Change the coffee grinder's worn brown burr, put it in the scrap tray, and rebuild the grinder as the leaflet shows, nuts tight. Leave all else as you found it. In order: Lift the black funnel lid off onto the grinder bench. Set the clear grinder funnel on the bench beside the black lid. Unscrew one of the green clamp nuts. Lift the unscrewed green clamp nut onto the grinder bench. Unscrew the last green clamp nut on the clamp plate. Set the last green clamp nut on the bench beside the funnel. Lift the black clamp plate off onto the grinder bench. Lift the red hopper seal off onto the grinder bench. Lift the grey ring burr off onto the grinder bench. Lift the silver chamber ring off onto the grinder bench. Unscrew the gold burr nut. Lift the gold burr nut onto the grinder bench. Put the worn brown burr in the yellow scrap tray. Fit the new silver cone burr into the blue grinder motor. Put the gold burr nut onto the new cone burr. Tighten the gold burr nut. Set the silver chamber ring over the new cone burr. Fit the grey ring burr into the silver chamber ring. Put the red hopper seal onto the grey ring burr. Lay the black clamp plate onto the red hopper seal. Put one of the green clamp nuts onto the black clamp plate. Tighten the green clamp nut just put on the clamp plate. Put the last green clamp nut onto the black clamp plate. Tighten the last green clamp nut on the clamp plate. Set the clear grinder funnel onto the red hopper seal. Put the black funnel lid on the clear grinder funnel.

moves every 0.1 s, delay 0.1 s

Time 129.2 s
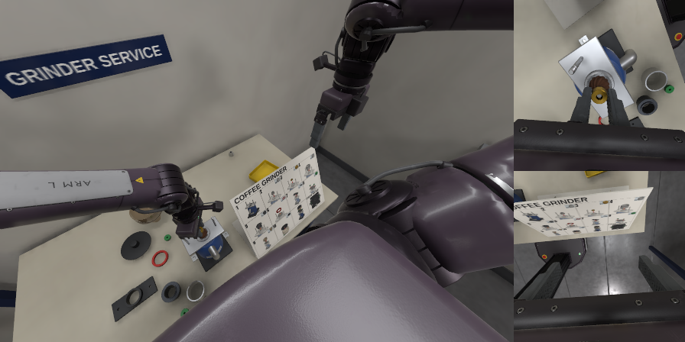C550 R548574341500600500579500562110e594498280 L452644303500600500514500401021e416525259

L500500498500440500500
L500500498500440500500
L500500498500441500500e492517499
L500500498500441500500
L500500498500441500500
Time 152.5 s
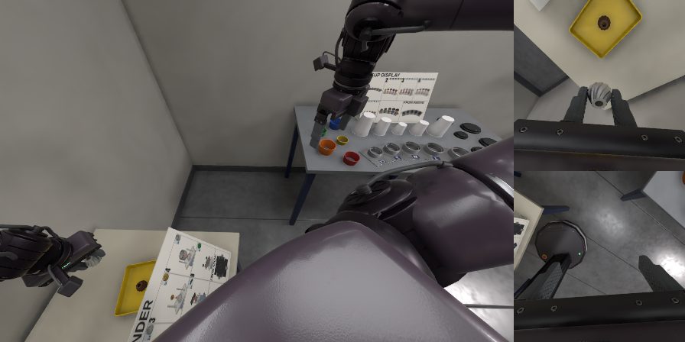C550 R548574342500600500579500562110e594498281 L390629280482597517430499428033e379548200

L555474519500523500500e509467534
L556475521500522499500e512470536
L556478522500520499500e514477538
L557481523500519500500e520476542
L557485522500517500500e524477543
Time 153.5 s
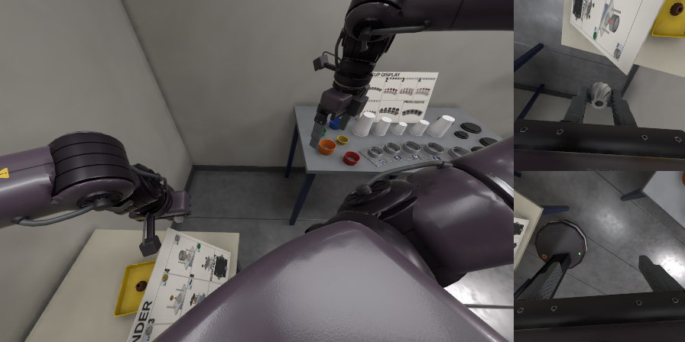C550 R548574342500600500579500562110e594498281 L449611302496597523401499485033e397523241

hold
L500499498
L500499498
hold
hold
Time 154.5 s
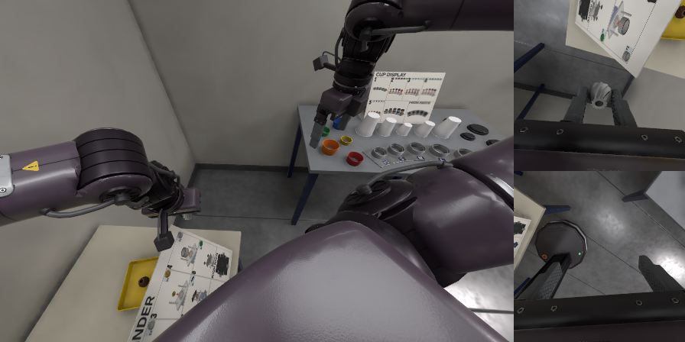C551 R548575341500600499579501562110e594498279 L452611303496597523401499485033e399523242

B478521550
B474524557
B471526564
B469527570
B467529574
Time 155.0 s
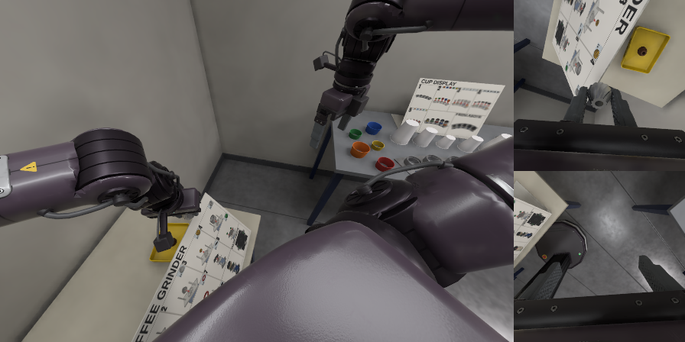C551 R548574341500600500579500562110e594498280 L453611304496597523401500485033e400523243

B465531577
B464531578
B464531578
B465530576
B467529573
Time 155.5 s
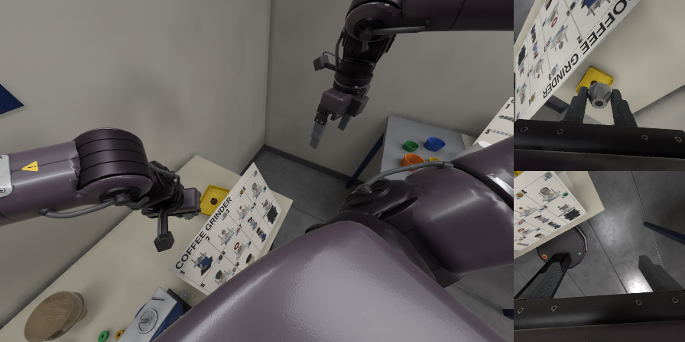C550 R549574341500600500579500562110e595498281 L453611304496597523401500485033e400523244

B469528569
B472525563
B475522556
B479519548
B484516538
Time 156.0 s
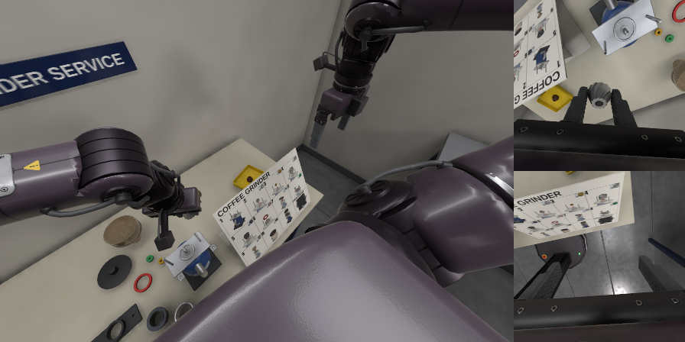C550 R549574342500600500579500562110e595498282 L453611304496597523401500485033e400523245

B488512528
B492508518
B497503508
hold
hold
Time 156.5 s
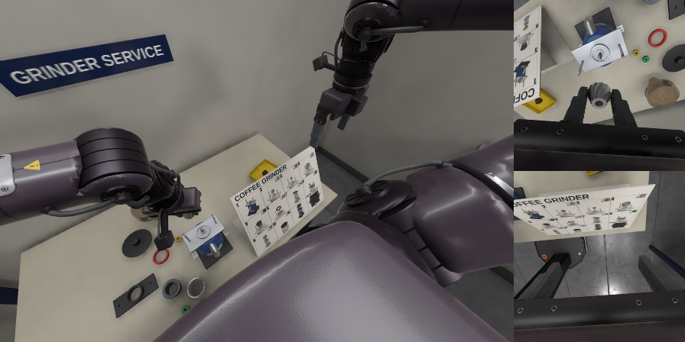C550 R548574342500600500579500562110e594498282 L453611305496597523401500485033e400523245

hold
hold
hold
hold
hold
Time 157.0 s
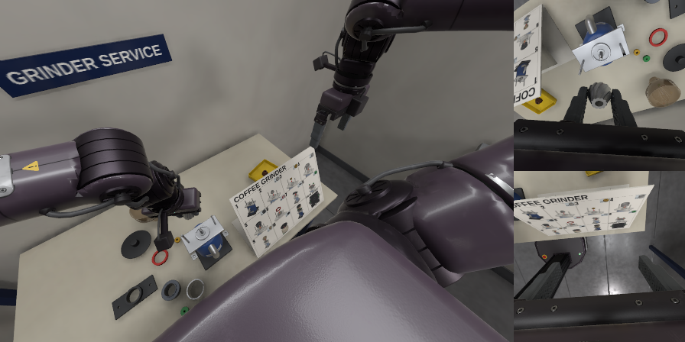C550 R548574341500600500579500562110e594498281 L453611304496597523401500485033e400523244

hold
L500511500
R500499498 L500524500
L500537501
L500544502e502524513
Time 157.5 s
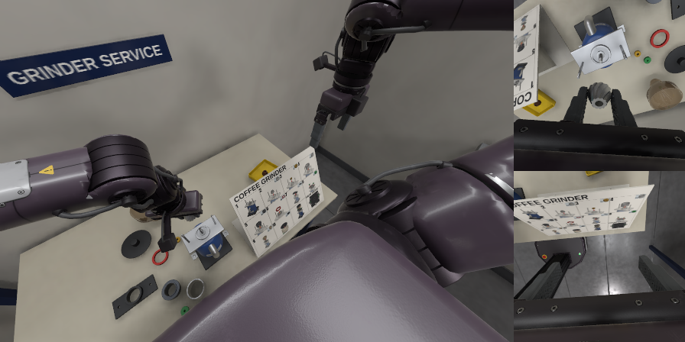C550 R548574342500600500579500562110e594498281 L453617304496597523401500485033e400526246

L500541501e502523511
L500532500e502518508
L500522498e501513505
L500515497e502508504
L500510498e502505503
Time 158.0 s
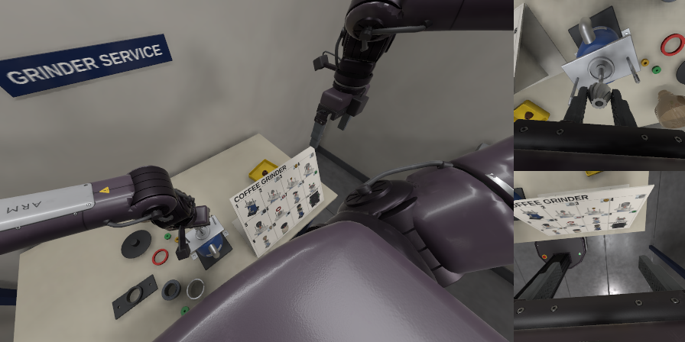C550 R548574341500600500579500562110e594498281 L453636305496597523401500485033e401537251

L500506498e501505502
L499503499
L499500499
hold
hold
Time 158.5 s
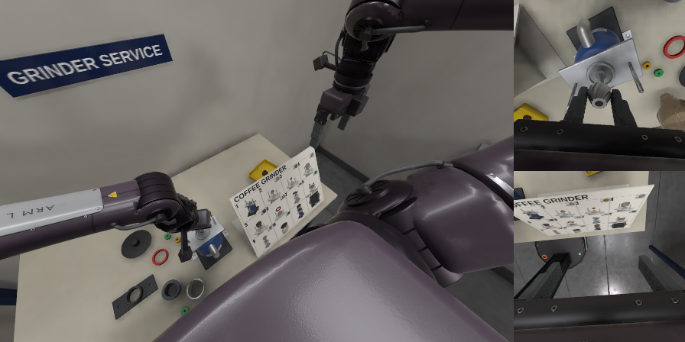C550 R548574341500600500579500562110e594498281 L453640305496597523401500485033e401539251

hold
hold
L499499498
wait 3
L500501499
L499504499
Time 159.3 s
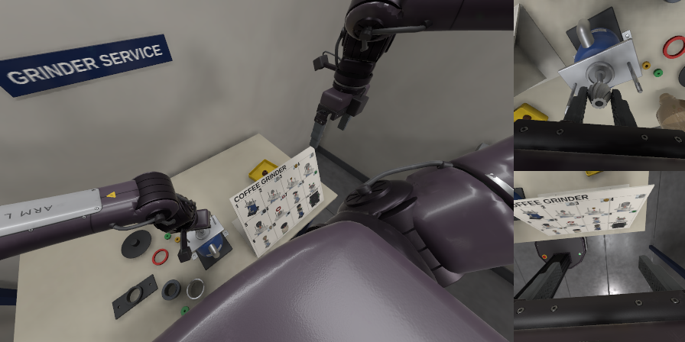C550 R548574341500600500579500562110e594498281 L452640305496597523401500485033e401539251

L499506499
L499507499
L500509499
L500511498
L499512498
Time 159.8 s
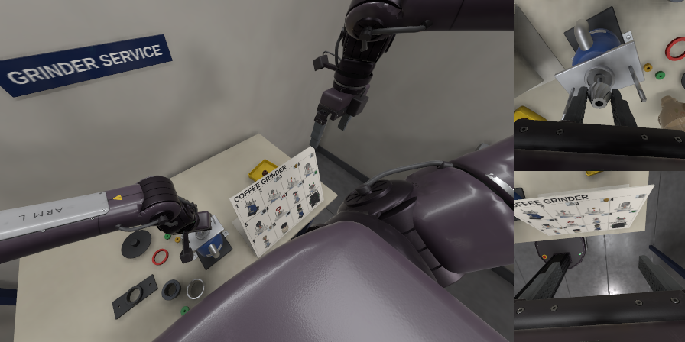C550 R548574341500600500579500562110e594498281 L452644305496597523401500485033e401541252

L499512498
L499512498
L500511499
L500507499
hold
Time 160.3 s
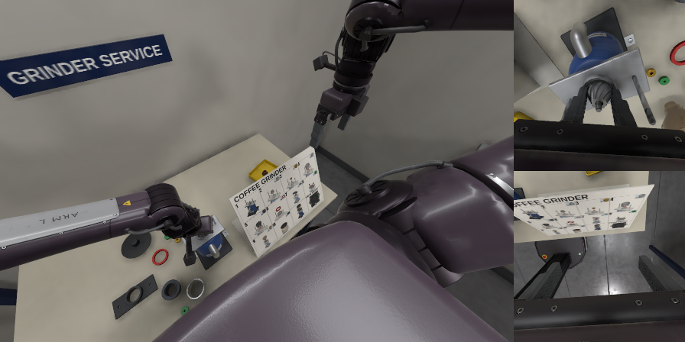C550 R548574341500600500579500562110e594498281 L452650306496597523401500485033e401546253

hold
hold
L499503498500500500521
hold
hold
hold
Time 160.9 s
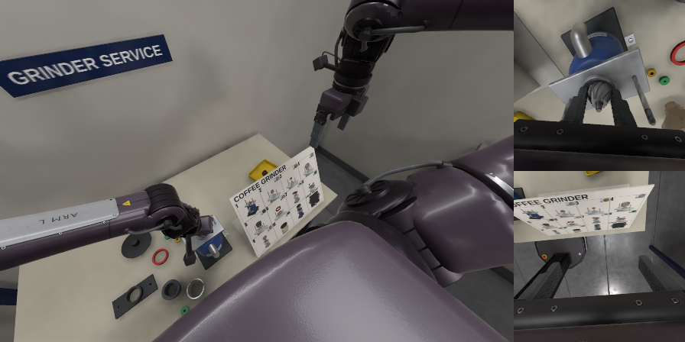C550 R548574342500600500579500562110e594498281 L452650306496597523401500485033e401546253

hold
hold
L500492498e501492500
L500476498
L500463498500501500500
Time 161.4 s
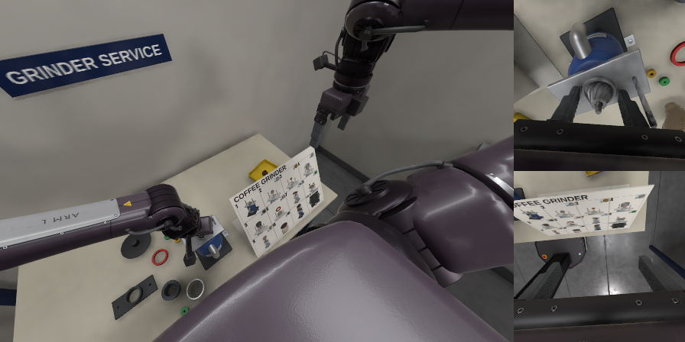C551 R548574341500600500579500562110e594498280 L452650305496597523401500485054e401545253

L500456499500504500500
L490456502498513500486
L472463504495526500500e487472476
L456480506491535501500
L447502505488539503500
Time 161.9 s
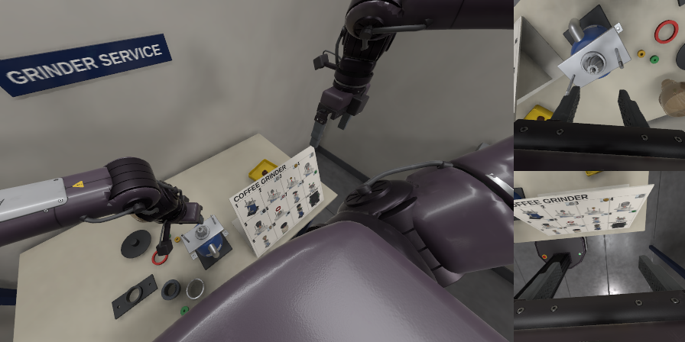C550 R548574342500600500579500562110e594498281 L446629306501598520400499506054e396531245

L449523504488539504500
L459540503491540505500e513508519
L470551501495540505500e513518522
L477557501498540503500e505534516
L485560499500540501500e499549510
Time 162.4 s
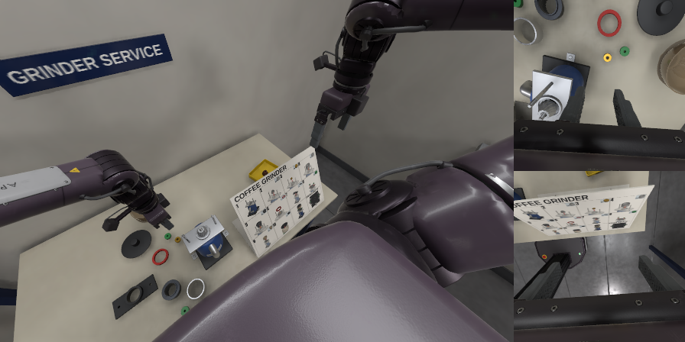C551 R548574342500600500579500562110e594498280 L423643309501600500431501572040e400533249

L491561498501539501500e504548510
L495554498501535501500e507543508
L499542499501528501500e507536505
L501529499501519501500e506527503
L500518498501512500500
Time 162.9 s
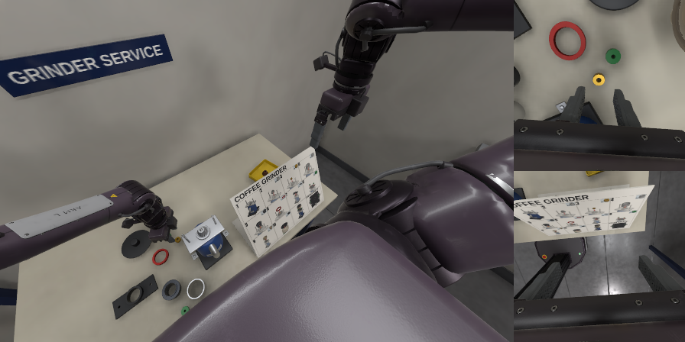C550 R548574341500600500579500562110e595498281 L418673309500600499491501600040e402556253

L499509498501506500500
L500504498
L500501498500501500500
L500499499
hold
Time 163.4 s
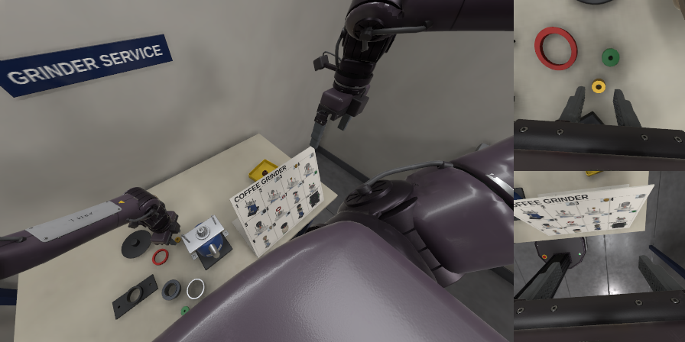C550 R548574341500600500579500562110e594498281 L418679309500600500503500600040e403561254

L500503499
L499511498
L499516498e504518499
L499516498e504520499
L499512498500499500460
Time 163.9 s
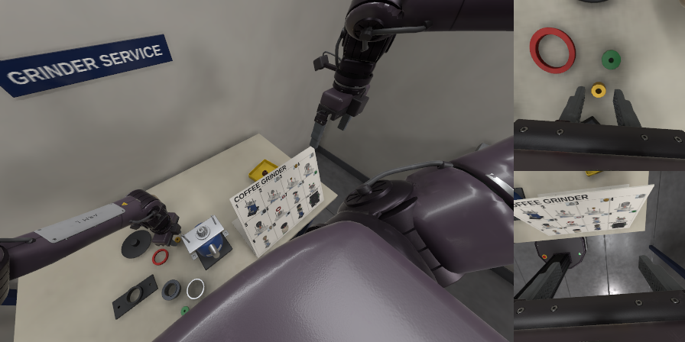C550 R548574341500600500579500562110e594498281 L417683309500600500503500600040e404565254

L500505499
hold
hold
hold
hold
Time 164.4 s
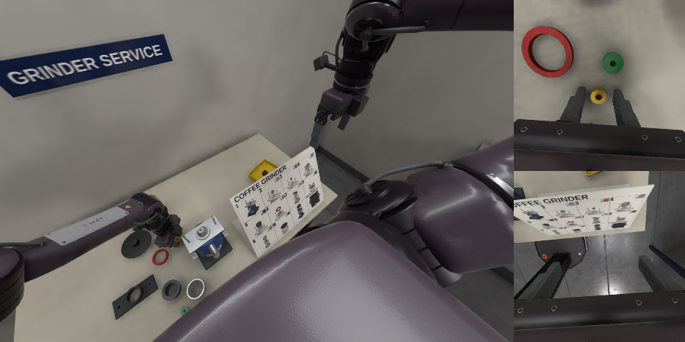C550 R548574341500600500579500562110e594498281 L417686309500600499502501600032e405568254

hold
hold
L500495499
L500487499
L500481498
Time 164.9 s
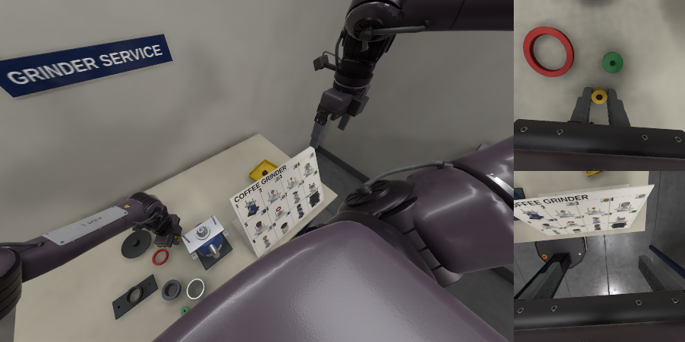C550 R548574341500600500579500562110e594498281 L417685309500600499502501600021e404567253

L500480498
L499486498
L499493498
hold
hold
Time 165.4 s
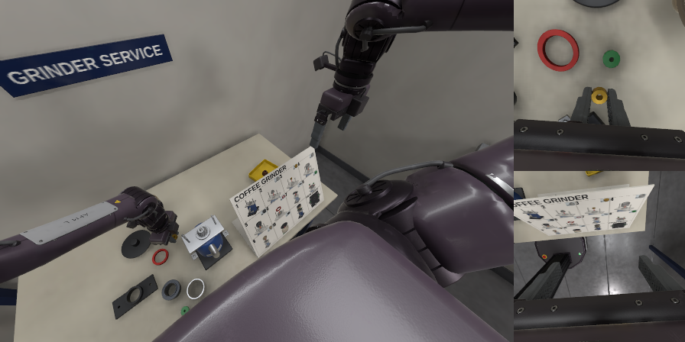C550 R548574341500600500579500562110e594498281 L417678309500600499502501600021e401562252

hold
L501485499500489500500
L501469498500477500500
L503454498500466500500
L508446499500458500500e490480492
L513442498500454500500e492480494
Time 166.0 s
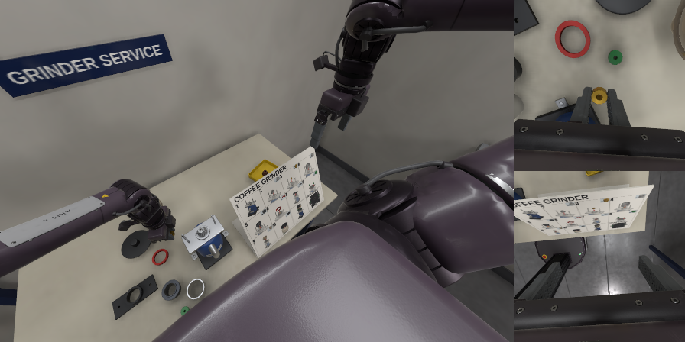C550 R548574341500600500579500562110e594498280 L418666309500600500471500596021e397558248

Re499499502 L518443497500453500500e497475497
L527447496499453500500e504466504
L536452495499453500500e513457510
L545463493499454500500e517466513
L550476491499455500500e516487514
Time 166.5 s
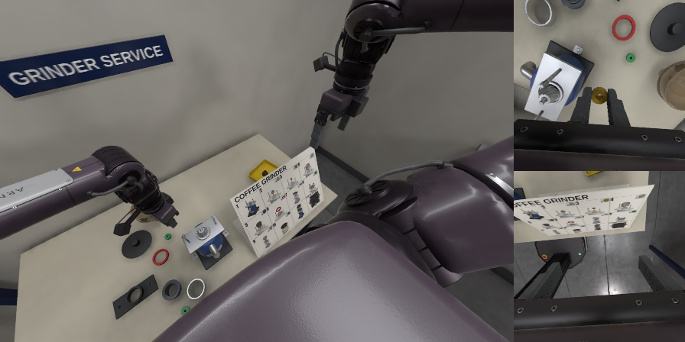C550 R549574341500600500579500562110e595498281 L430637308500600500408500538021e397541248

L546494492500459500500e516499516
L537511493500465500500e516507517
L522517496500477499500e510512512
L509516498500489499500
L501513499501496500500
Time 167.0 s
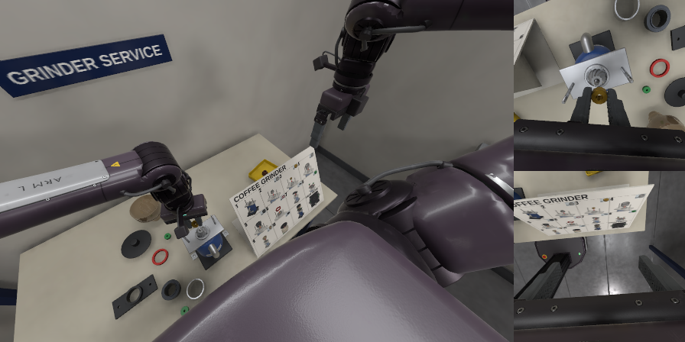C550 R548574341500600500579500562110e594498281 L451635305500600499404499472021e404540255

L500510498
L500504499
L500501499
hold
hold
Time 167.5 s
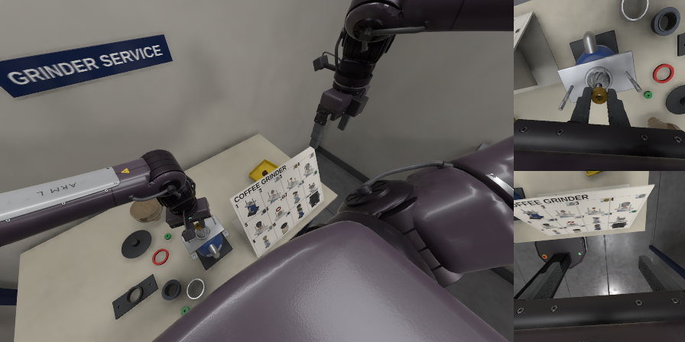C550 R548574341500600500579500562110e594498281 L452640305500600500405499468021e405543256

L500501498
L501503498
L501505498
L500506498
L500507498
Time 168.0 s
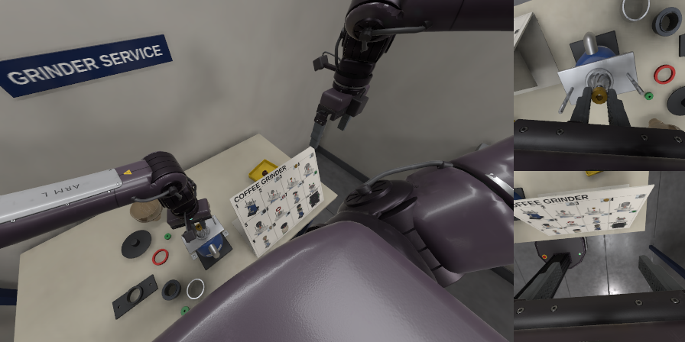C550 R548574341500600500579500562110e594498281 L452641305500600499405499468021e405544256

L500508499
L500505499
hold
hold
hold
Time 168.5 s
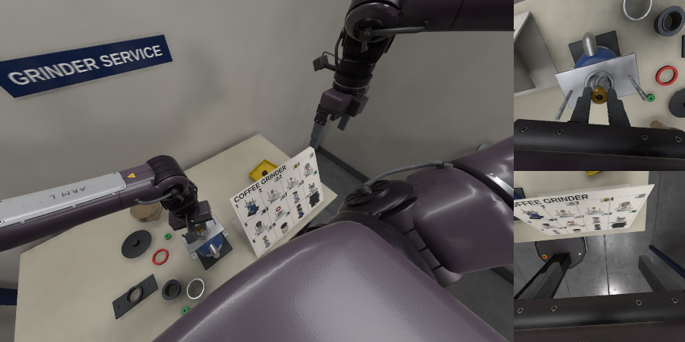C550 R548574342500600500579500562110e594498281 L452644305500600500405499468021e405545257

L500502499500524500500e503494502
L500502499500548500500
L500502499500557500500e508484504
L499502499500558500500
L499502499500559500500e510483504
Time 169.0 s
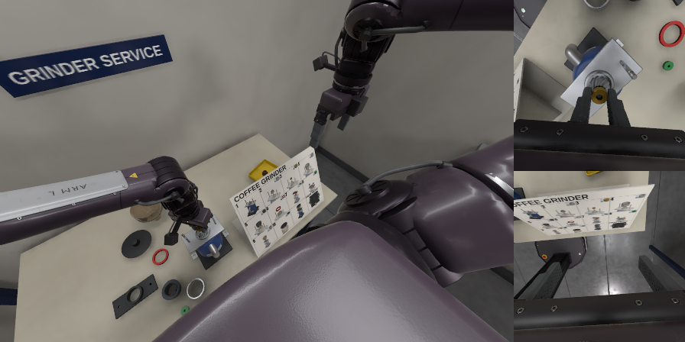C550 R548574342500600500579500562110e594498281 L452644305499600500406500535021e407540258

L499502499500559500500
L499502499500559500500e512483504
L499502499500558500500
L499502499500558500500e515483504
L499502499500559500500
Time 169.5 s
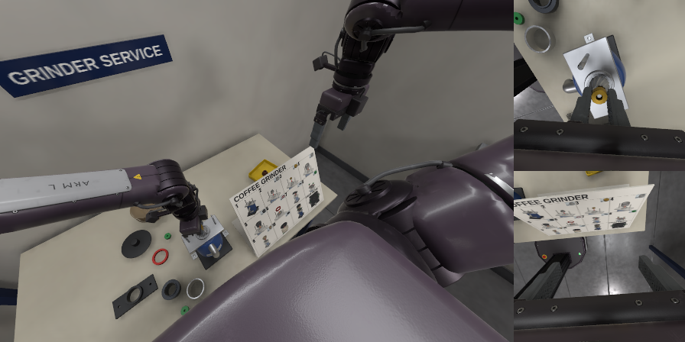C550 R548574342500600500579500562110e594498281 L452644305500600500488500599021e412531259

L499502499500559500500
L499502499500559500500e510493503
L499502499500558500500e505500503
L499502499500558500500e501503502
L499502499500559500500e502502502
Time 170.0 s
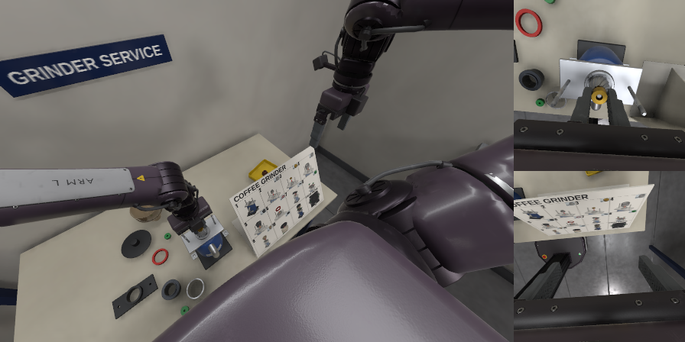C550 R548574342500600500579500562110e594498281 L452644305500600500583500556021e417524260

L499502499500559500500e502501502
L499502499500558500500e501503502
L499502499500558500500e503501502
L499502499500558500500e502502502
L499502499500558500500e500502501
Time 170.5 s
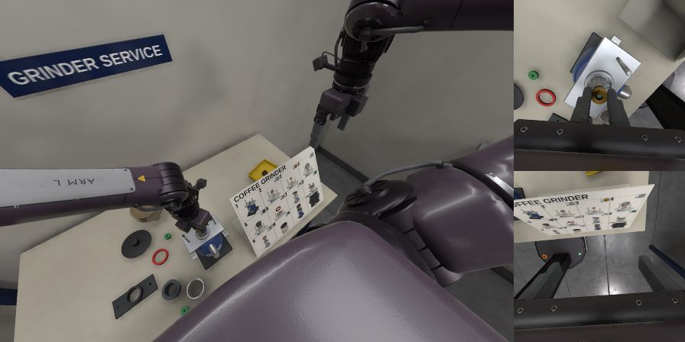C550 R548574342500600500579500562110e594498281 L452644305500600500588500452021e418524260

L499502499500559500500e499504501
L499502499500559500500e499505501
L499501499499558500500e502502502
L499501499499554500514e502502502
L499501499500534500511
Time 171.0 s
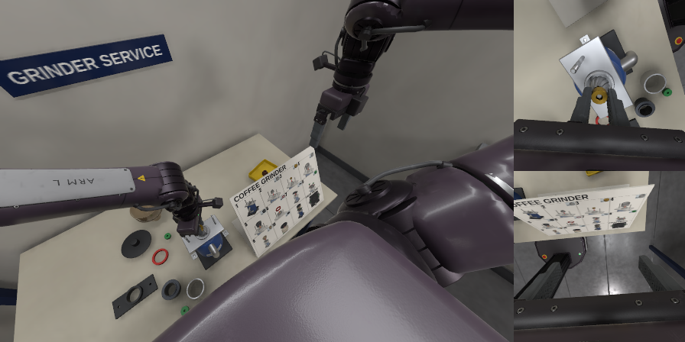C550 R548574342500600500579500562110e594498281 L452644305500600500498500400021e418524260

L499501499500512500500
hold
hold
hold
hold
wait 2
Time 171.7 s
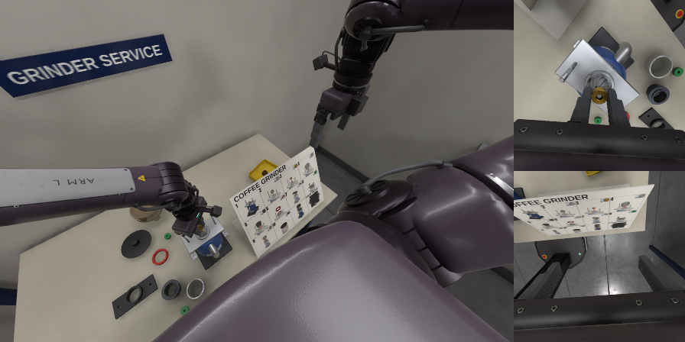C550 R548574342500600500579500562110e594498281 L452644305500600499478499402022e418524260

hold
L501499498500496500500
L501499498500476500500
L500499498500453500500
L499500499500443500500
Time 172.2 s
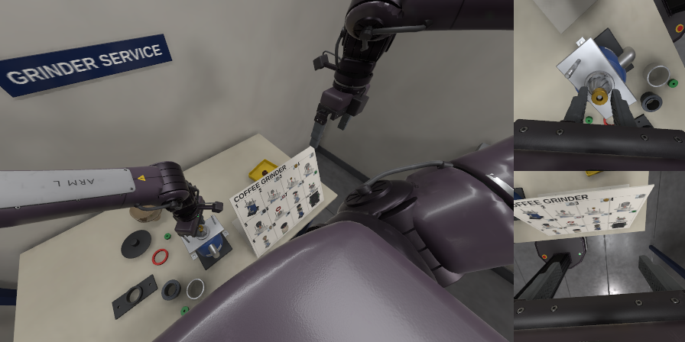C550 R548574341500600500579500562110e594498281 L452644305500600499503499400032e417525260

L499500499500441501500
L500499498500441501500
L500499498501441501500
L500500499501441500500
L500500499500441500500
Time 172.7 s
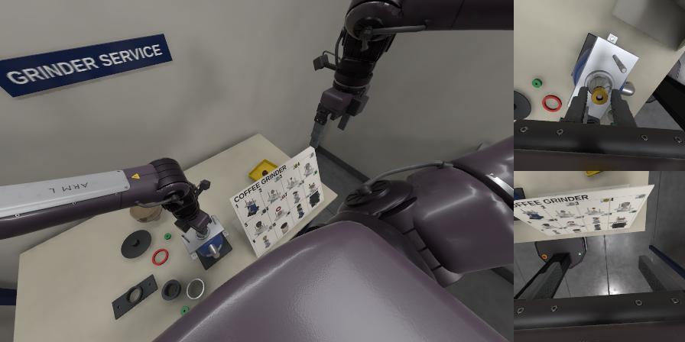C550 R548574341500600500579500562110e594498281 L452644305500600500591500459032e409536258

L500499499500441500500e495516499
L500499499500441501500
L500499499500441501500
L500499498500441500500e498507499
L500499498500441500500e500501500
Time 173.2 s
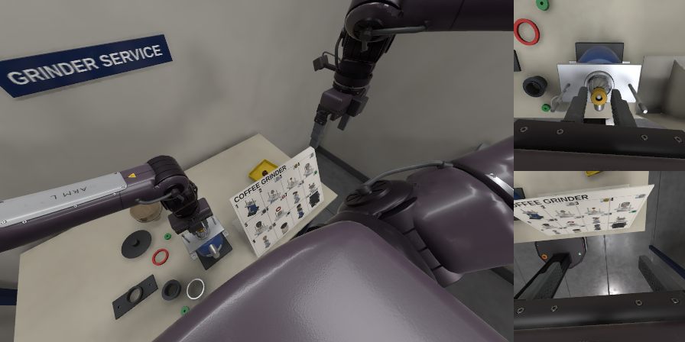C550 R548574341500600500579500562110e594498281 L452644305500600499576500565032e405546256

L500499498500441501500e501498501
L500499498500440501500e501503501
L500499499500440500500e501500501
L500500499500441500500e501499501
L500500499500441501500e501499501
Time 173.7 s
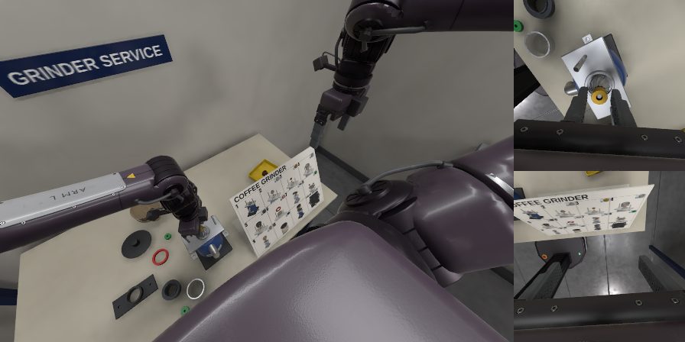C550 R548575341500600500579500562110e594498281 L452645305500600499474501597032e405546256

L500500499500441501500e501499501
L500499499500441500500e501501501
L500499498500441500500e501500501
L500499498500445500468
L500499499501466500500e499504499
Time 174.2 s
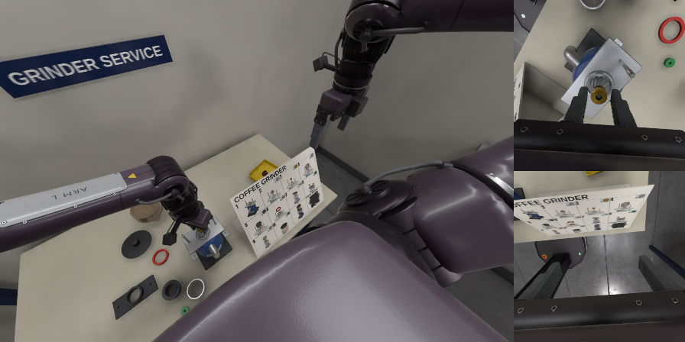C550 R548575341500600500579500562110e594498281 L452645305500600499402500519032e405546256

hold
L500499498500499500500
hold
hold
L500499498500504500500
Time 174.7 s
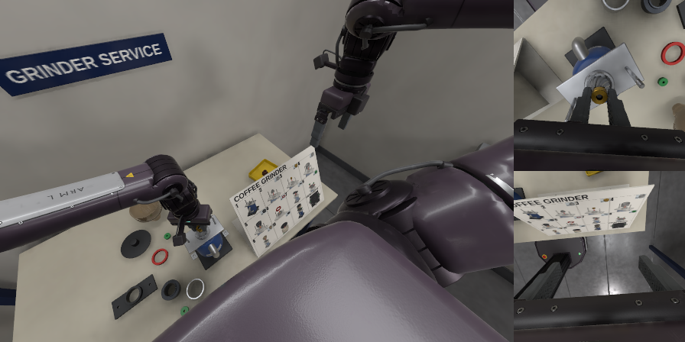C550 R548573341500600500579500562110e594498280 L452644305500600500400500500022e405546256

L500499498500525500500
L500499498500547500500
L500499498500557500500e509482505
L500499498500559500500
L500499498500559500500
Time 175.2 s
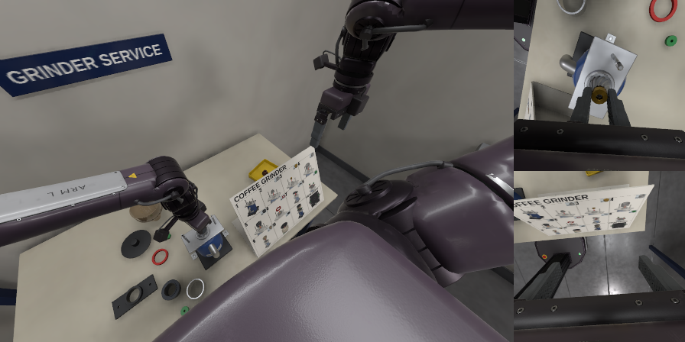C550 R548574341500600500579500562110e594498280 L452644305500600500423500564022e406542257

L500499498500559500500
L499499498500559500500e512481504
L499499498500559500500
L499499498500559500500
L499498499500559500500e515482504
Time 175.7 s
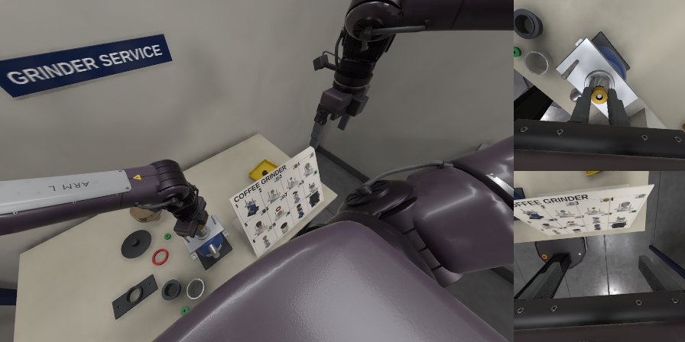C550 R548574341500600500579500562110e594498281 L452644305500600500525500597022e411532258

L499498499500559500500
L499499499500559500500
L499499499500559500500
L499499499500560500500e511491502
L499499499500559500500e504498501
